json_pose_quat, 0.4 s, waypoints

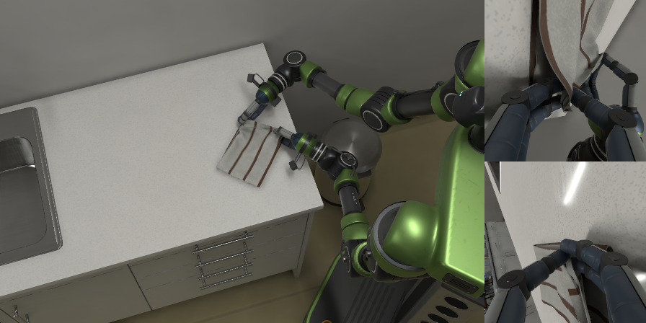R 658 -154 47, 33 72 -61, 0 -65 -76, 0, tips 0 -5 143, 12 3 146, -12 10 145. L 541 -169 39, 86 -20 -47, 50 17 85, 0, tips 0 9 144, 12 -5 146, -12 -5 146. Camera 148 768 1951, 21 -38 -90, -88 -48 -1
{"right": {"position": [0.658, -0.154, 0.047], "rotation": [0.415, -0.894, 0.071, -0.151], "gripper": 0.000, "thumb": [0.000, -0.005, 0.143], "index": [0.012, 0.003, 0.146], "middle": [-0.012, 0.010, 0.145]}, "left": {"position": [0.541, -0.169, 0.039], "rotation": [0.445, 0.590, 0.621, 0.262], "gripper": 0.000, "thumb": [0.000, 0.009, 0.144], "index": [0.012, -0.005, 0.146], "middle": [-0.012, -0.005, 0.146]}}

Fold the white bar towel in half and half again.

{"right": {"position": [0.658, -0.156, 0.054], "gripper": 0.024, "thumb": [0.000, -0.023, 0.146], "index": [0.012, 0.022, 0.147], "middle": [-0.012, 0.021, 0.147]}, "left": {"position": [0.537, -0.168, 0.040], "gripper": 0.023, "thumb": [0.000, 0.021, 0.146], "index": [0.012, -0.021, 0.147], "middle": [-0.012, -0.021, 0.146]}}
